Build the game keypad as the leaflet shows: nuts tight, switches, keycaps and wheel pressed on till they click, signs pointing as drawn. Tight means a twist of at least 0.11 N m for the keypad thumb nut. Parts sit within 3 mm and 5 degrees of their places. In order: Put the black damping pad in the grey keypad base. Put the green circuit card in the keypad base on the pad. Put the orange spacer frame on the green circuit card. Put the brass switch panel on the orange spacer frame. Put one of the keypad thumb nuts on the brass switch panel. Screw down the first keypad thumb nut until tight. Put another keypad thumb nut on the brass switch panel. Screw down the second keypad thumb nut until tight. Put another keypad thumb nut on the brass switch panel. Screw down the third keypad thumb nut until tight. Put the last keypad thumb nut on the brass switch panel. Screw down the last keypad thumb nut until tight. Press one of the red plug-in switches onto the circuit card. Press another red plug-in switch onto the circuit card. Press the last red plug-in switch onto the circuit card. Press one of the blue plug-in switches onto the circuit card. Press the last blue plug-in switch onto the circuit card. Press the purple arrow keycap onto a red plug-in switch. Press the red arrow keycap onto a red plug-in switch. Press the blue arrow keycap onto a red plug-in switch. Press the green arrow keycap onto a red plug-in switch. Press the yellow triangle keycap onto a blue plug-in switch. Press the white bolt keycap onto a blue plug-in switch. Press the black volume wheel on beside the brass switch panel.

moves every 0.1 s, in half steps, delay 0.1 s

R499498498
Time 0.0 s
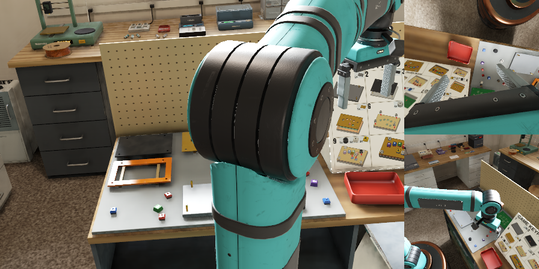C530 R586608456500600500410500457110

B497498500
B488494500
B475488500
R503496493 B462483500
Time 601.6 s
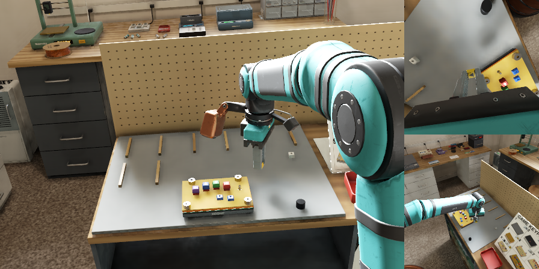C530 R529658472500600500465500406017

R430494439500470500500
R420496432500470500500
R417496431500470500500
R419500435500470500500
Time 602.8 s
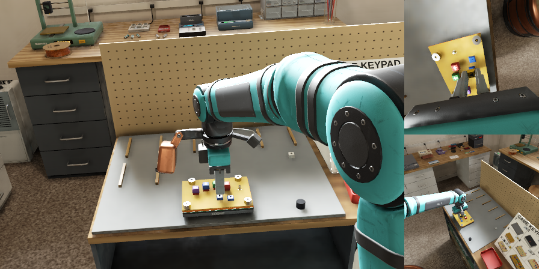C530 R504661452500600500504500400017

R499510498
hold
hold
hold
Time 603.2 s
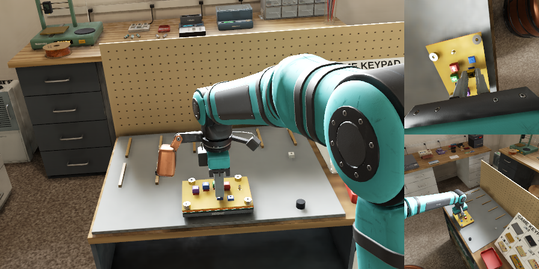C530 R504663452500600500505500400017

hold
hold
hold
hold
R502498499
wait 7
R499498496500500500490
R498500497
hold
R498502497
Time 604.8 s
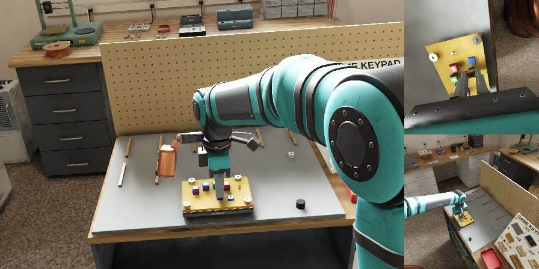C530 R504663452500600500505500400017

hold
R499504496
R500504497
R502504499
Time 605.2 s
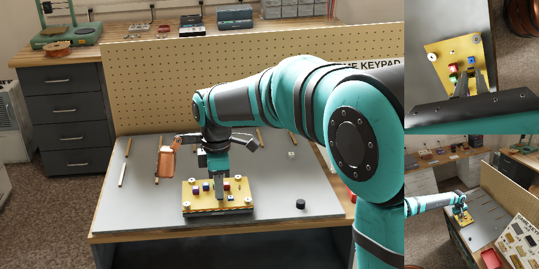C530 R504664452500600500505500400017

R502504499
R502504499
R502506499
R500508497
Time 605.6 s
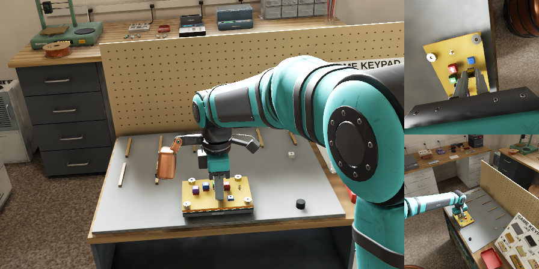C530 R504664452500600500505500400017

R500510497
hold
hold
hold
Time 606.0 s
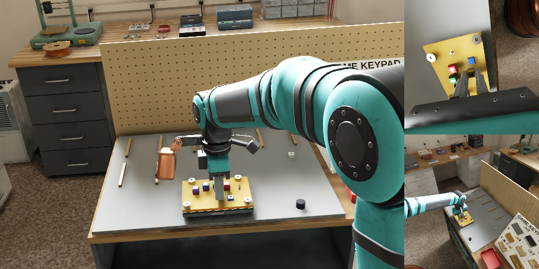C530 R504664452500600500505500400017

hold
hold
hold
hold
R500504497
